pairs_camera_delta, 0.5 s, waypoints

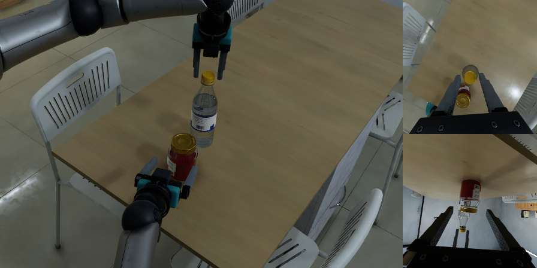R -61 73 993, 19 -34 92, -97 -21 12, 80. L 16 -143 1056, -6 54 84, 100 9 1, 44. Camera 837, 8 -73 -68

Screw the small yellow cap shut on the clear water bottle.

R: position x=+0 y=+0 z=+0 rotation rx=+0.0 ry=+0.1 rz=+0.1 | L: position x=+2 y=+0 z=+2 rotation rx=+0.9 ry=-42.2 rz=-41.2
